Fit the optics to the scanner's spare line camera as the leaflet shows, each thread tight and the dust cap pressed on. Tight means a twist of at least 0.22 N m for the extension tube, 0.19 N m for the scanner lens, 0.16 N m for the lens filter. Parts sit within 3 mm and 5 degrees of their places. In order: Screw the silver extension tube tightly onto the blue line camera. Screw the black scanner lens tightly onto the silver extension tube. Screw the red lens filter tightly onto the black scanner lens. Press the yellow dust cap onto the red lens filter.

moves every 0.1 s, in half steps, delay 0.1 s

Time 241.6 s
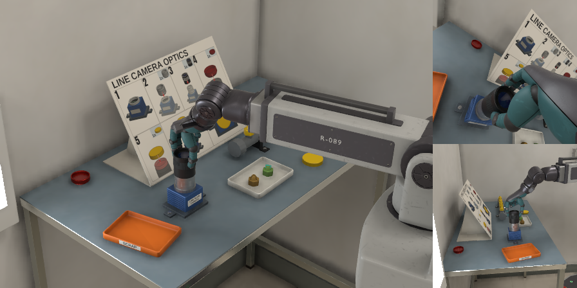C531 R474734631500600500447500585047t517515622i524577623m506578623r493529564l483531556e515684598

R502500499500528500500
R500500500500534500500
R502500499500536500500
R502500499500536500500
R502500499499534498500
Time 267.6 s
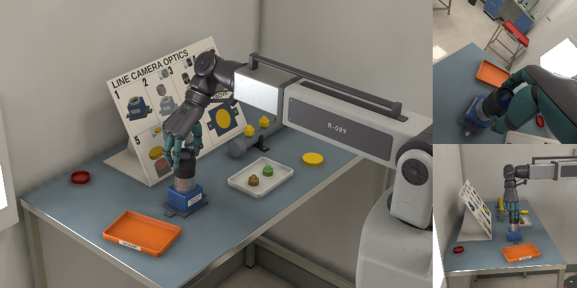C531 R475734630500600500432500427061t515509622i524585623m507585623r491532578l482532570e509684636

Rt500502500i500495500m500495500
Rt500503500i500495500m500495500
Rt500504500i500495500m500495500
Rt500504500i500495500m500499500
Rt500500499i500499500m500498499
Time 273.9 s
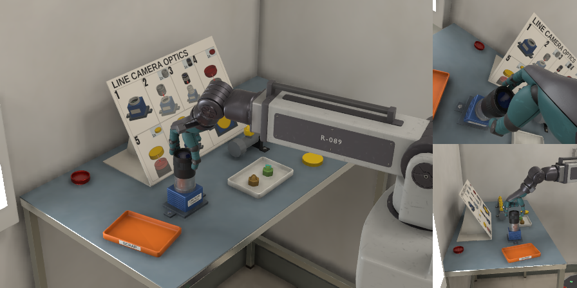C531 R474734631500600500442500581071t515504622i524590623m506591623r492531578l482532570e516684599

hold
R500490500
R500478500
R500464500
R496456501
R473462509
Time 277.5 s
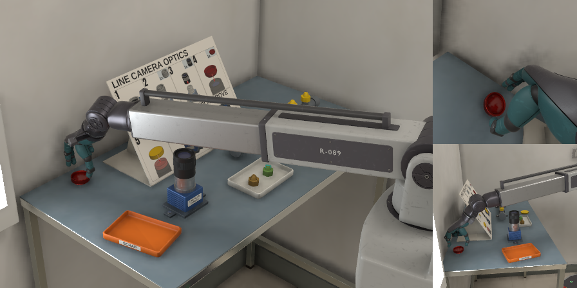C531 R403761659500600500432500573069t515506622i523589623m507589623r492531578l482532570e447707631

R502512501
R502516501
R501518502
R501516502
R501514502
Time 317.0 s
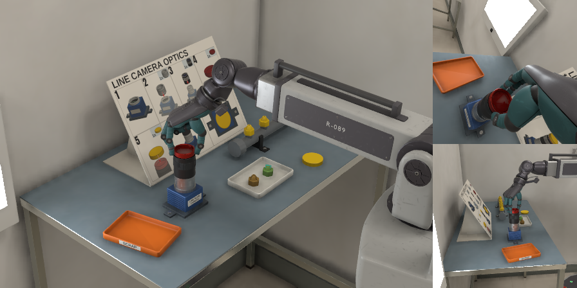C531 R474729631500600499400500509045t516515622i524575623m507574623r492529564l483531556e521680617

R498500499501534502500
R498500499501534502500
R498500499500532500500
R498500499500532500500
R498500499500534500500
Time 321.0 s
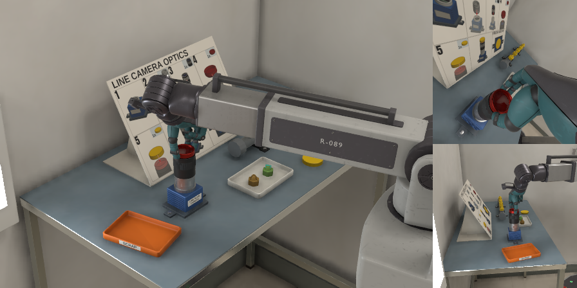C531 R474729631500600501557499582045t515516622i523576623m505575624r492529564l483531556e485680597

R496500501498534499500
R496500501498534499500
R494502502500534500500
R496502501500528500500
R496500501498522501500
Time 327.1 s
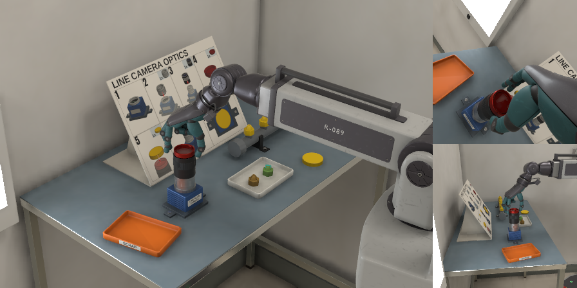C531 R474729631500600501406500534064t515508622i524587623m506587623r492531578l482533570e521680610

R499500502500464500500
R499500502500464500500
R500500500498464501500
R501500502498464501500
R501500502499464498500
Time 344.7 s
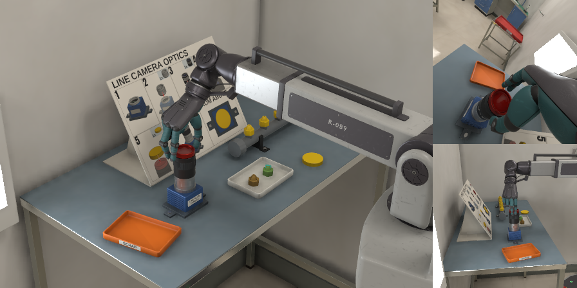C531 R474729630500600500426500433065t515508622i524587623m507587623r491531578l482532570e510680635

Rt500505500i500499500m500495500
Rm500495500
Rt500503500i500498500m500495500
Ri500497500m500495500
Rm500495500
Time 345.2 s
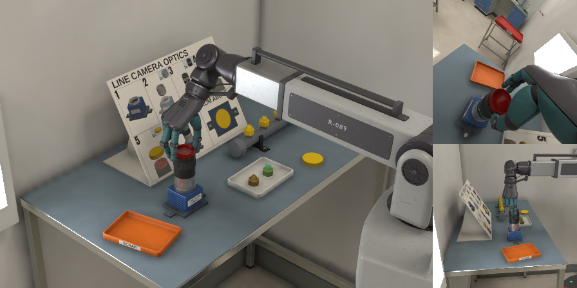C531 R474729630500600500425500433057t515512622i524586623m507582623r491531578l482532570e510680635

Ri500498500m500495500
Rt500497500i500498500m500495500
Ri500498500m500495500
Ri500498500m500499500
Ri500498500
Ri500498500
Ri500498500
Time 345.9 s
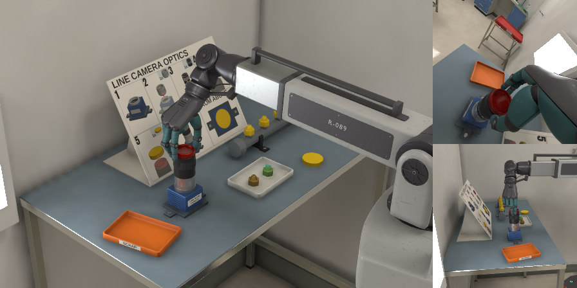C531 R474729630500600500425500433053t515510622i523580623m507576623r491531578l482532570e510680635

hold
Ri500498500
Ri500498500
hold
Ri500497500
Ri500494500
Ri500493500
Rt500506499i500496499m500497499r500500499
R501500502t500513498i499493499m500493498r500499497l501500498
Rt501519496i499490498m499490497r500499496l502499496
Rt501518497i499489499r500499496
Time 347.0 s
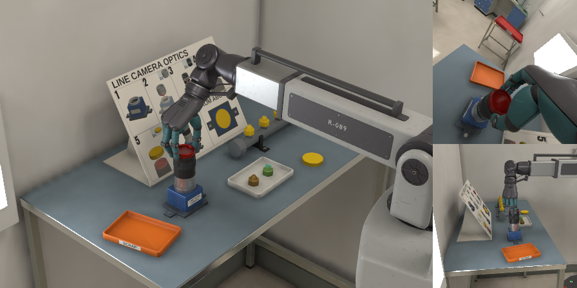C531 R474729630500600500425500433047t515513622i524575623m507575623r491531578l482532570e510680635

Rt501518496i499487498m500489497r500499496l502500496
Rr500499496l502500496
Rr500499496l501499496
Rr500499496l501499496
Rr500499496l500499496
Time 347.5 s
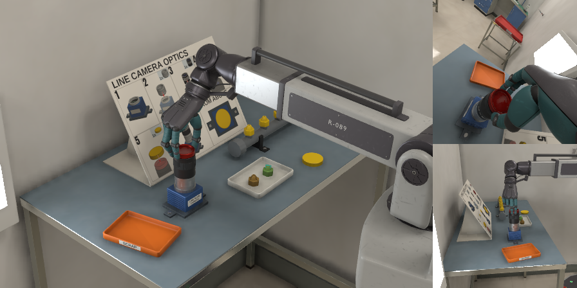C531 R474729630500600500425500433045t516515622i524574623m506574623r492529572l484531562e510680635

R501500502500502500500r500499496
R501500502500508500500r500499496l500500498
R501500502500514500500r500500496l500501498
R499500502500518500500
R499500502500524500500
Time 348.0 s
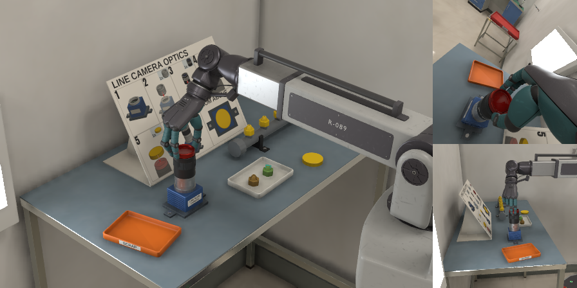C531 R474729630500600500420500439045t515515622i524574623m507574623r492528567l483531557e512680634

R499500502500528500500r500500497
R499500502501532502500
R499500502501534502500
R501500502500534500500
R501502502500534500500
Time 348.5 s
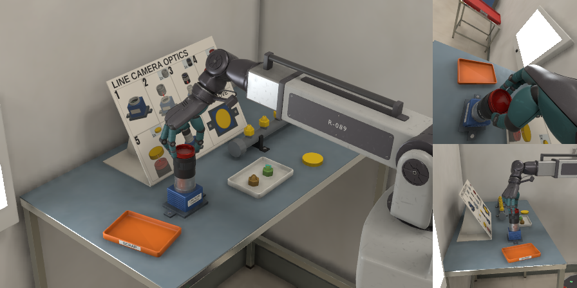C531 R474729631500600499406500465045t515515622i525574623m507574623r492528565l483531557e517680629

R499502502502534499500
R499500502502532499500
R499500502500532500500
R498500501500534500500
R498500501501534502500t503518496r500501498
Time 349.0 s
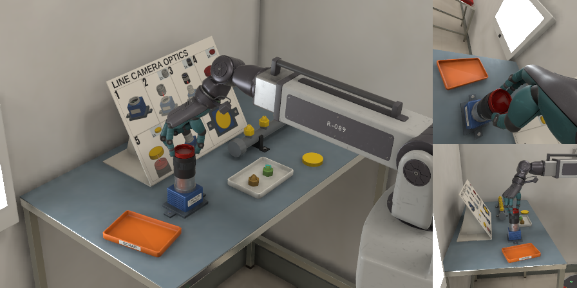C531 R474729631500600500400500497045t515515622i525574623m507574623r492528565l483531557e520680621

R498500501501534502500
R498500501500534500500
R498500501500532500500
R499500502502532499500
R499500502502534499500
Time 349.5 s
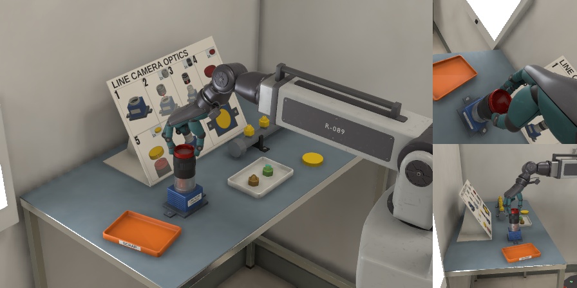C531 R474729631500600500404500528045t514514622i524574623m507574623r492529564l483531557e522680613

R498500501500534500500
R500500500500534500500
R500500500500534500500
R498500501500534500500
R498500501500534500500t505518496i498488498
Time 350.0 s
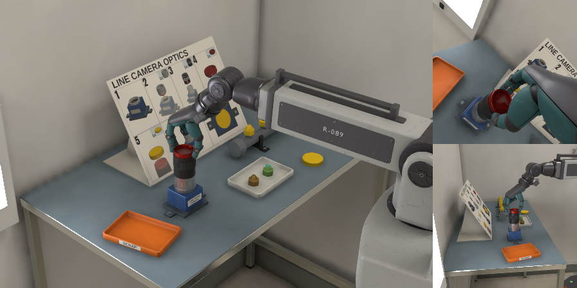C531 R474729631499600500419500558045t514514622i524574623m507574623r492529564l483531557e520680606

R498500501500532500500
R498502501499530498500
R498502499499526498500
R498500499502520499500
R498500499502516499500
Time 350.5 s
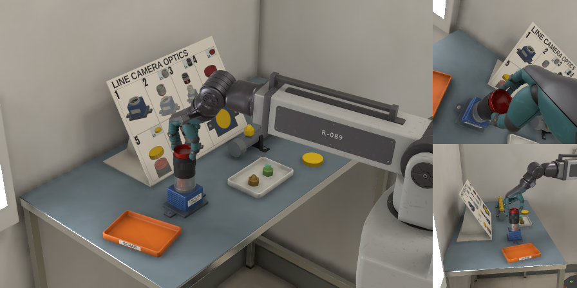C531 R474729631499600500438500578045t515514622i524574623m506574623r492529564l483531557e516680600

R498500499499510498500
hold
R498500499500502500500
hold
hold
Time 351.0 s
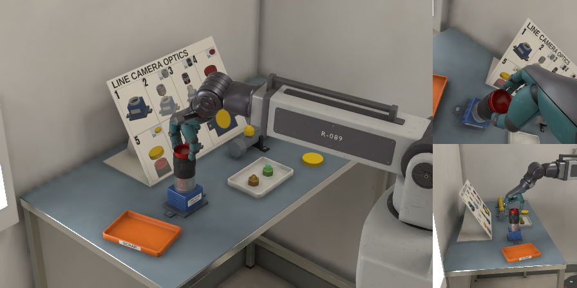C531 R474729631500600501443499582045t515515622i524574623m506574623r492529564l483531557e515680599

R498500499500504500500
R498500499500510500500
R498500499498516499500
R498500499498520499500
R498500499500526500500
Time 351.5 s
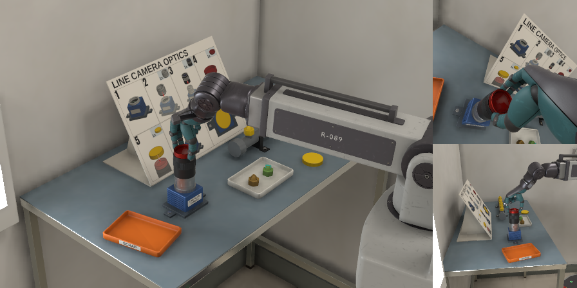C531 R474729631500600500451500587045t515515622i524574623m506574623r492529564l483531557e514680598

R498500499500532500500
R498500499499534498500
R498500499499534498500
R498500499500534500500
R498500499500534500500
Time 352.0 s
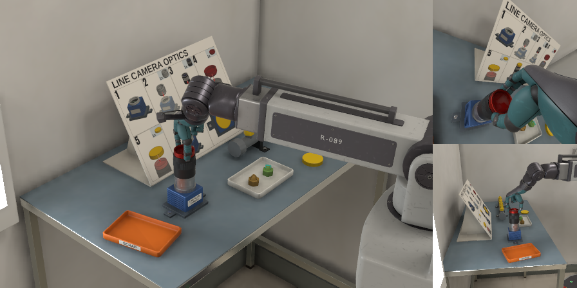C531 R474729631499600500480500598045t515515622i524574623m506574623r492529564l483531557e507680595

R496500499499534498500
R496500499499534498500
R496500499499534498500
R496500499498532499500
R496500499498532501500
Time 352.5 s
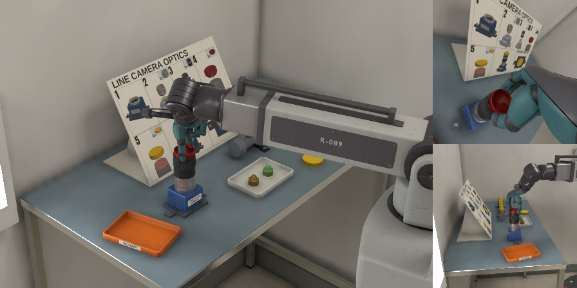C531 R474729631500600501512499599045t515515622i524574623m506575623r492529564l483531557e499680594

R496500499500534500500
R496500499499534498500
R496500499498534499500
R496500501498534499500t506518496i498487498
R494500502499534498500
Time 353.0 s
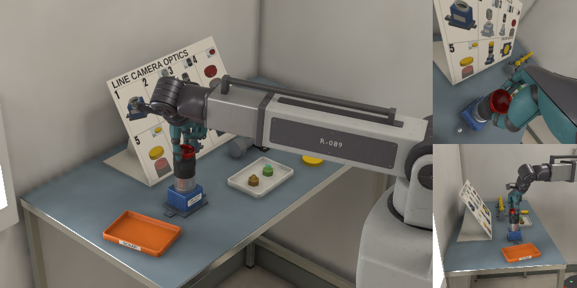C531 R475729631499600500543500590045t515515622i524575623m506575623r492529564l483531557e490680595

R494502502499534498500
R496502501498534499500
R494500502498534501500
R494500502498534501500
R494502502498534499500
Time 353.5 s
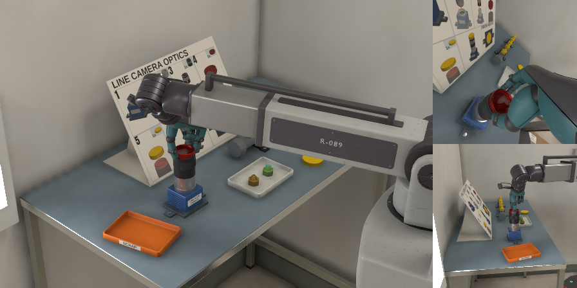C531 R475729631499600501570500572045t515515622i524575623m506575623r492529564l483531557e482680599

R494502502499532498500
R494500502498528499500
R494500502498522501500
R494502502498518501500
R494502502498514499500
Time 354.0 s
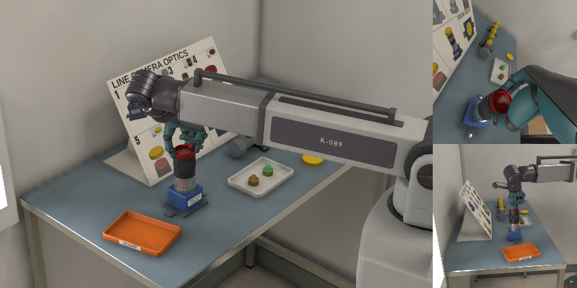C531 R475729631500600501586500551045t515516622i524575623m506576623r492529564l483531557e476680604

R495502503498508499500
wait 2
Rt503509499i499493500m500493499r500500499
Rt499500500i500499500m500499500r500500501
Rt500499500i500501500m500501500r499500500
Rr500500499
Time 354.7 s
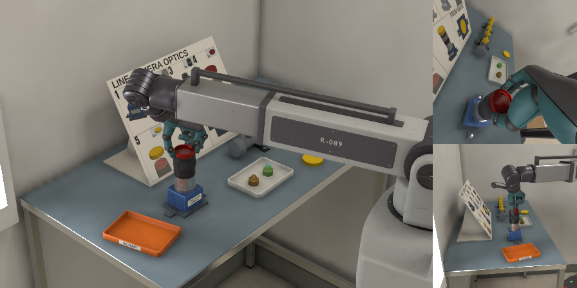C531 R474729631500600501588500547046t515515622i524576623m506576623r492529564l483531557e474680605

Rt501499500m500500499r500500499
Rt501498500i500501500m500500499
Rt500495500i500504500m500504500r500500501
Rt500493500i500510500m501509500r500500503l500500502
Ri500510500m501510500r499501509l500500509
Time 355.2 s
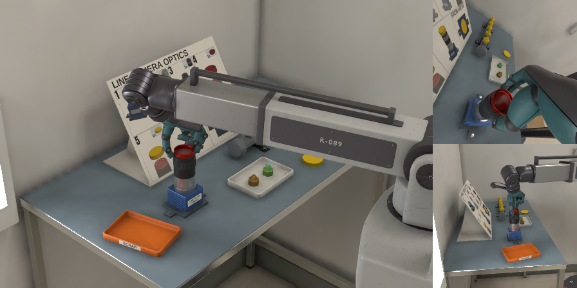C531 R474729631500600500589500547055t515511622i524580623m506581623r493529565l483531557e474680605

Rt500498500i500505500m500505500l500500506
R500500500500496500500r499501506l499501509
R500500500500490500500m500499500r500501503
R501500502500484500500m500499500r500501503l500501506
R499500502500480500500r500501503l500501502
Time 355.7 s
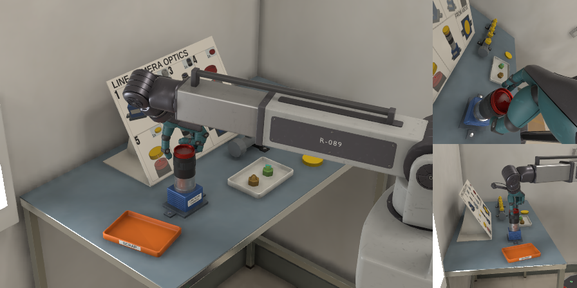C531 R474729631500600500586500551065t515508622i524587623m506588623r492530575l482531568e475680604

R499500502500476500500l500501502
R501500502500468500500l500501502
R500498500500464500500
R500498500500464500500
R501500502500464500500
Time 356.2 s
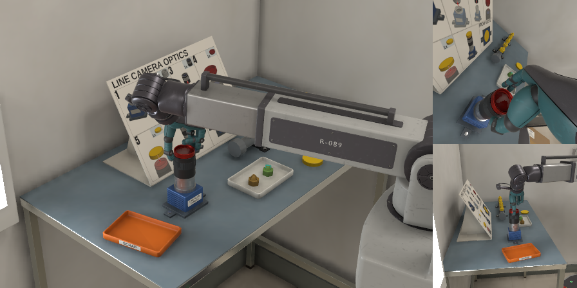C531 R474729631500600500568500573065t515508622i524587623m506587623r492531578l482532570e480680600

R501502504501462502500
R501500502501462502500
R501500502500464500500
R501500502500464500500
R501500504500464500500
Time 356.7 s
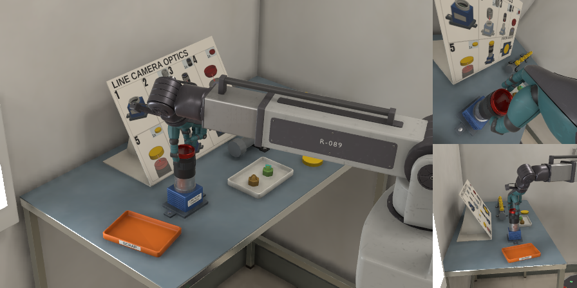C531 R474729631500600500537500593065t515508622i524587623m506587623r492531578l482532570e489680595

R501500502501464502500
R501500502501464502500
R501500502500464500500
R498500501500462500500
R498500501501462502500
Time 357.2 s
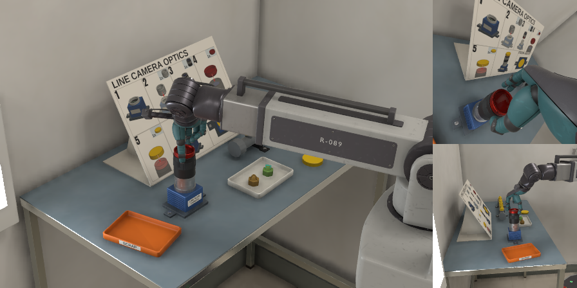C531 R474729631501600500503500600065t515508622i524587623m506587623r492531578l482532570e499680594

R501498502501464502500
R501500502498464501500
R501500502498464501500
R499500502500464500500
R499500502500464500500
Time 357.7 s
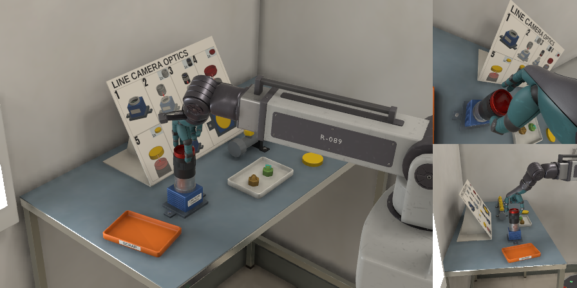C531 R474729631500600500467500594065t515508622i524587623m506587623r492531578l482532570e508680595

R499500502501464502500
R501500502501462502500
R501502502498462501500
R499500502498464501500
R499500502500464500500
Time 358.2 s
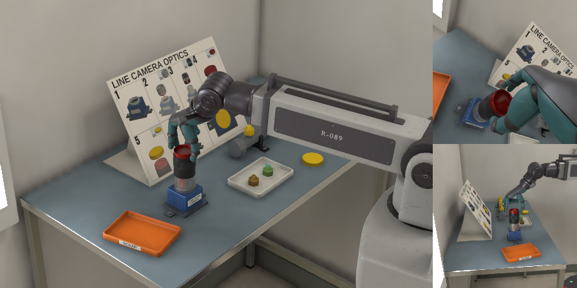C531 R474729631500600500436500577065t515508622i524587623m506587623r492531578l482532570e515680599

R501500502500464500500
R501500502498464501500
R499500502498464501500
R501500502500462500500
R501502502500462500500
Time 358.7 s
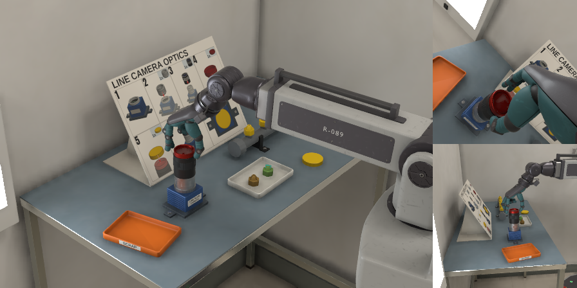C531 R474729631500600500415500553065t515508622i524587623m506587623r492531578l482532570e520680606

R501502502498464501500
R499500502498464501500
R501500502500464500500
R500500500500462500500
R501500502498462501500
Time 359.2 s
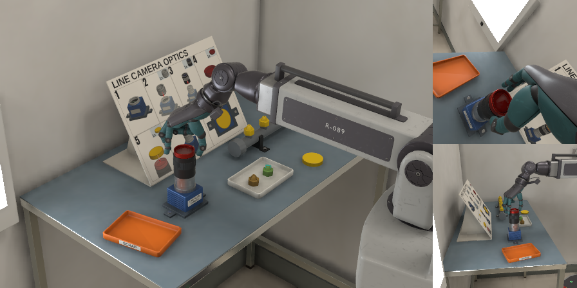C531 R474729631500600501401500516065t515508622i524587623m506587623r492531578l482532570e521680614

R499500502498464501500
R499502502500468500500
R499502502500472500500
R498500501498478501500
R499500502498484499500
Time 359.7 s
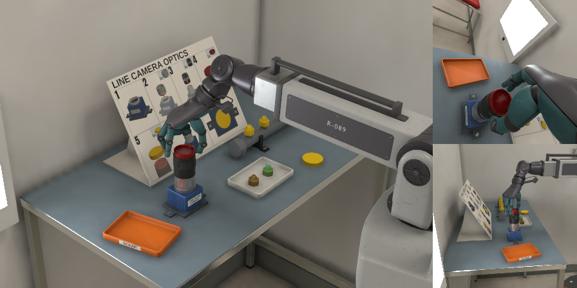C531 R474729631499600501401500484065t515508622i524587623m506587623r492531578l482532570e520680622

R501500502499490498500
R501500502500494500500
hold
hold
Rt500503500m500497500
Rt500505500i500499500m500495500
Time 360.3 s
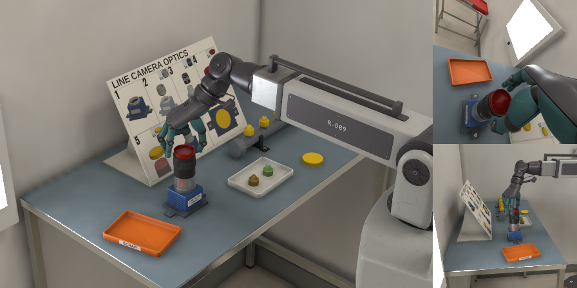C531 R474729631500600500403500477064t515508622i524587623m506587623r492531578l482532570e519680624

Rm500495500
Rt500503500i500498500m500495500
Rt500502500i500497500m500495500
Ri500497500m500495500
Rt500497500i500497500m500495500
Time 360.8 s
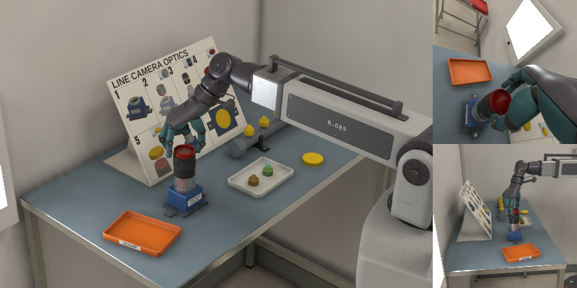C531 R474729631500600500403500477054t515513622i524584623m506579623r492531578l482532570e519680624

Ri500497500m500495500
Rm500495500
Ri500497500m500499500
hold
Ri500498500m500501500
Ri500498500
Ri500498500
Ri500497500
Ri500495500
Ri500493500
Rt500502500i500497500m500498500
